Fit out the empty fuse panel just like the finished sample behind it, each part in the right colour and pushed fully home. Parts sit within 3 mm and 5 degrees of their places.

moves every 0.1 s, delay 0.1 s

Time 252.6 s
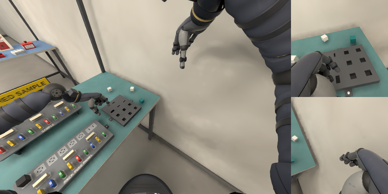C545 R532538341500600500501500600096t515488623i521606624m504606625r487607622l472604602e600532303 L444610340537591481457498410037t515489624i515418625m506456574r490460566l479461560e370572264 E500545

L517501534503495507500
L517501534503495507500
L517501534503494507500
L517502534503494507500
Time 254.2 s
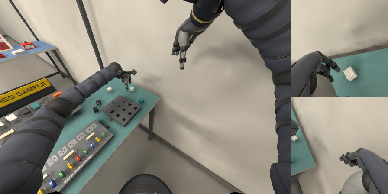C545 R532539341500600500501500600096t515488623i521606624m504606625r487607622l472604602e600533303 L471618400503600499485500401037t515489624i515418625m506456574r490460566l479461560e422575311 E500545

L507508516501499502500
L504506510501499501500
hold
hold
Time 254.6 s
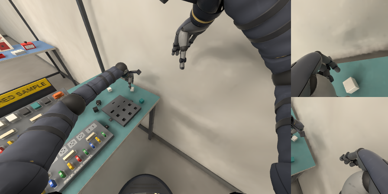C545 R532539341500600500501500600096t515488623i521606624m504606625r487607622l472604602e600533303 L473621406500600500487500401037t515489624i515418625m506456574r490460566l479461560e429575313 E500545

L499500500
hold
hold
L501503499t500495500i500505500
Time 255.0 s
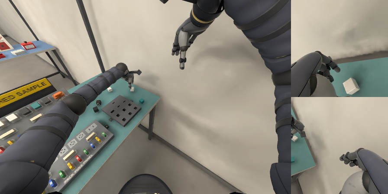C545 R532539341500600500501500600096t515488623i521606624m504606625r487607622l472604602e600533303 L473621406500600500487500401037t515489624i515418625m506456574r490460566l479461560e429575313 E500545

L501506499
L500511499500499501500i500505500
L501514499500498501500t500496500i500504500
L501514499500498500500t500496500
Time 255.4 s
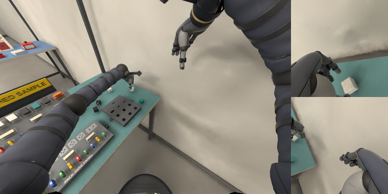C545 R532539341500600500501500600096t515488623i521606624m504606625r487607622l472604602e600533303 L473624406499600500488500401030t515485624i515423625m506456574r490460566l479461560e430577313 E500545

L501512500t500498500i500503500
L500509500500499500500t501489498i502512498m500500498r500500498l500500498
L500506499t501497500i501504500m500500499r499500500l500500499
Lt500501500i500498500m500500501r500500501l500500501
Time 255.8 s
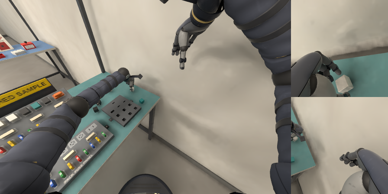C545 R532539341500600500501500600096t515488623i521606624m504606625r487607622l472604602e600533303 L474629406500600500490500400019t515478624i516431625m506456573r490460565l479461559e431578312 E500545

L499501500m500500501l500500501
hold
hold
Lt500495500i500503500
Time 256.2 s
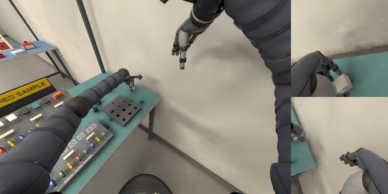C545 R532539341500600500501500600096t515488623i521606624m504606625r487607622l472604602e600533303 L474630406500600500490500400025t515481624i515426625m506456574r490460566l479461560e431579312 E500545

Li500504500
Lt500495500i500504500
Lt500496500i500504500
Lt500497500i500504500
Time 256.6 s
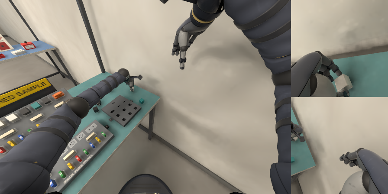C545 R532539341500600500501500600096t515488623i521606624m504606625r487607622l472604602e600533303 L474630406500600500490500400018t515476624i515430625m506456574r490460566l479461560e431579312 E500545

Lt500497500i500504500
Lt500496500i500504500
Li500502500
Lt500497499i500504499r500500499
Lt501492498i501508498m500500497r500500497l500499498
Lt501488497i502512497l501500497
Lm500500497r500500497l501500497
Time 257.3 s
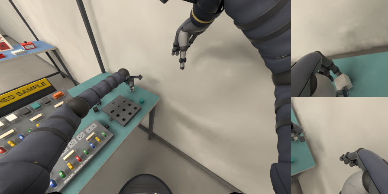C545 R532539341500600500501500600096t515488623i521606624m504606625r487607622l472604602e600533303 L474630406500600500490500400013t515473624i515434625m507456573r490460564l479461558e431579312 E500545

Lt500488497i501512497m500500497r500500497l501499498
Lt501488497m500500497r500500497l501500498
Lm500500497r500500497l500500498
L500498500m500500497r500500497l500500498
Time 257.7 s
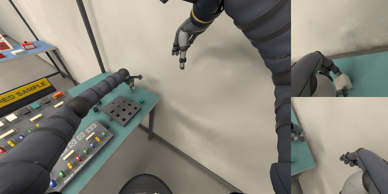C545 R532539341500600500501500600096t515488623i521606624m504606625r487607622l472604602e600533303 L474630406500600500490500400012t515472624i515434625m507456569r490460561l479460555e431579312 E500545

L500492500
L500484499m500500497r500499497l500499498
L499476496500499500500e491489502
L498472492m500500497l500499498e485488501
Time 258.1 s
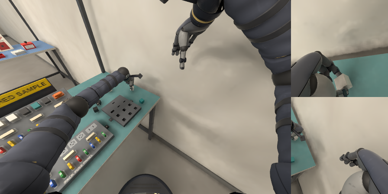C545 R532539341500600500501500600096t515488623i521606624m504606625r487607622l472604602e600533303 L474625405500600500490500400012t515472624i515434625m507456565r491460558l479460553e428576312 E500545

L494476481500498500500m500499498r499499499e476494496
L490483471500496500500e469500490
L488487467500495500500e467501488
L488488466499496500500i502512497r500498499l500499499
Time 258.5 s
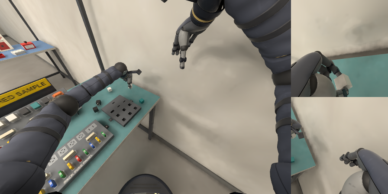C545 R532539341500600500501500600096t515488623i521606624m504606625r487607622l472604602e600533303 L471616396500600501495501400013t515472624i515434625m507455563r490459557l478459551e416575309 E500545

L489488465499496500500
L490488465499496500500
L490491465499496500500
L490494464499496500500
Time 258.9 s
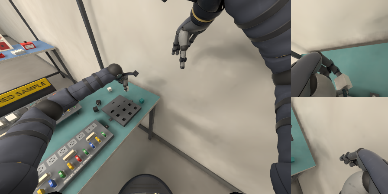C545 R532539341500600500501500600096t515488623i521606624m504606625r487607622l472604602e600533303 L466610381499600501501501400013t515472624i515434625m507455563r490457556l478458551e404575303 E500545

L490496463499496500500
L490498463499496500500e479499485
L490498464499496500500
L490499463499496500500
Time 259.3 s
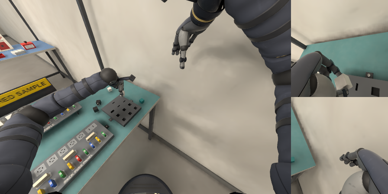C545 R532539341500600500501500600096t515488623i521606624m504606625r487607622l472604602e600533303 L462609366500600501507501400013t515472624i515434625m507455563r490457556l478458551e395575297 E500545

L490499463499496500500
L490498464499496500500
L490498463499496500500
L490498464499496500500
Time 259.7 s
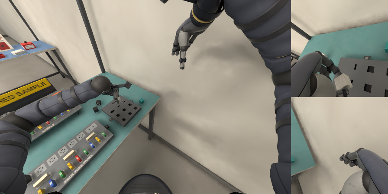C545 R532539341500600500501500600096t515488623i521606624m504606625r487607622l472604602e600533303 L457608350500600501513501401013t515472624i515434625m507455563r490457556l478458551e388576290 E500545

L491498467499497500500e486496486
L493499472499497500500e488495489
L495499479
L496500486
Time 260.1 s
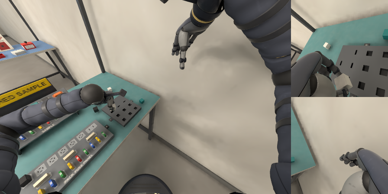C545 R532539341500600500501500600096t515488623i521606624m504606625r487607622l472604602e600533303 L454607337500600501518501402013t515472624i515434625m507455563r490457556l478458551e383574285 E500545

hold
hold
L500499500500499500500
hold
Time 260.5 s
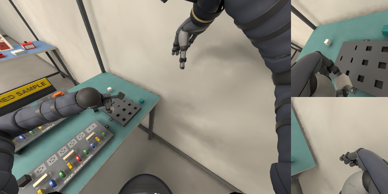C545 R532539341500600500501500600096t515488623i521606624m504606625r487607622l472604602e600533303 L453607334500600500518500402013t515472624i515434625m507455563r490457556l478458551e382574284 E500545

hold
L500500500
B500500506
B500500516
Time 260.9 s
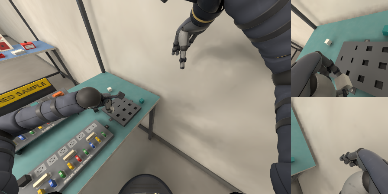C545 R532539341500600500501500600096t515488623i521606624m504606625r487607622l472604602e600533303 L453607334500600500519500402013t515472624i515434625m507455563r490457556l478458551e382574284 E500545

B500500529
R498500500 L498500499 B500500540
R497500500 B500500551
B500500559
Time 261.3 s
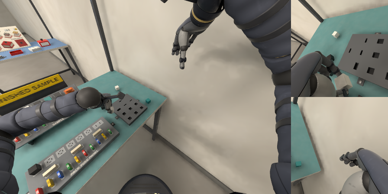C545 R532539341500600500501500600096t515488623i521606624m504606625r487607622l472604602e600533303 L453607334500600500519500402013t515472624i515434625m507455563r490457556l478458551e382574284 E500545

L499500500 B500500566
B500500571
B500500576
R499499499 B500500578
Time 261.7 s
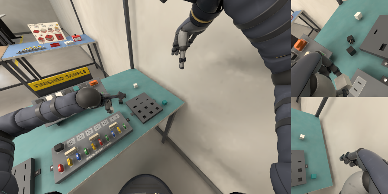C545 R532539341500600500501500600096t515488623i521606624m504606625r487607622l472604602e600533303 L452607334500600500519500402012t515472624i515434625m507455563r490457556l478458551e382574283 E500545

L499500499 B500500578
B500500576
B500500572
R501500500 B500500567
